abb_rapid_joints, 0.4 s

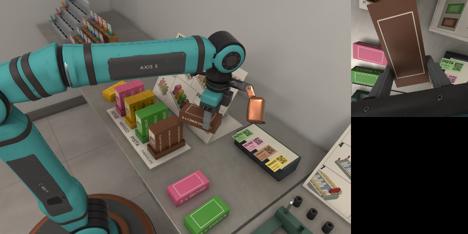R joints 17 -14 106 2 90 45, 488 -123 195, -3 5 -100, 89 46 -1, 55. Base. Camera 80 -555 694, 42 64 -64, 84 -54 0
MoveAbsJ [17.1,-13.8,105.8,2.0,90.3,45.5], vmax, fine, tool0;
g_MoveTo 55.4;
Set_base [0.0,0.0,0.0];

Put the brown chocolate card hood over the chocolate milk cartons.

MoveAbsJ [14.8,-16.4,107.8,1.7,91.4,29.0], vmax, fine, tool0;
g_MoveTo 52.2;
Set_base [0.1,-0.1,0.0];
